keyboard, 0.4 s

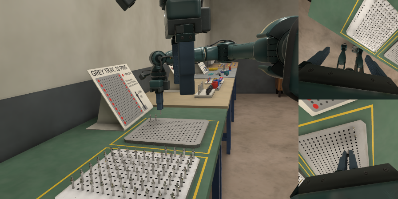R 33 233 997, 0 100 0, 35 0 94, 7. L 53 50 393, 0 100 0, 3 0 100, 110. Base. Camera 319, -1 19 98, 100 7 0

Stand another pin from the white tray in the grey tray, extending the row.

R> d4 f28 w31 x7
